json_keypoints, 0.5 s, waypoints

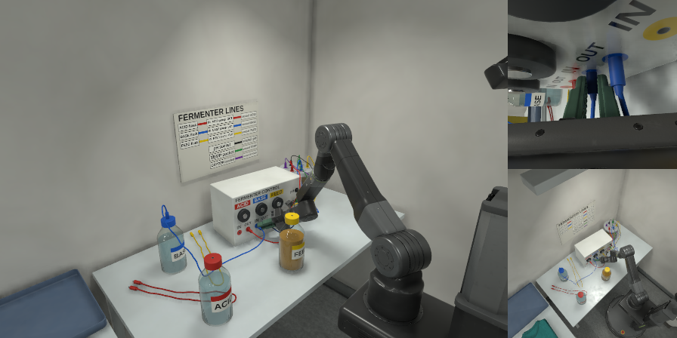R 676 -44 829, 73 56 -39, -4 -53 -85, 12. Base. Camera -205 795 1537, 70 -64 -33, -68 -73 -3
{"arm": {"points": [588.3, -111.8, 875.6, 676.8, -35.9, 842.9, 675.4, -52.8, 815.7]}, "base": [0.0, 0.0, 0.000]}

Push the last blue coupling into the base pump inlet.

{"arm": {"points": [588.1, -111.5, 876.9, 676.9, -31.6, 850.5, 674.8, -56.3, 810.6]}, "base": [-0.2, 0.0, 0.000]}
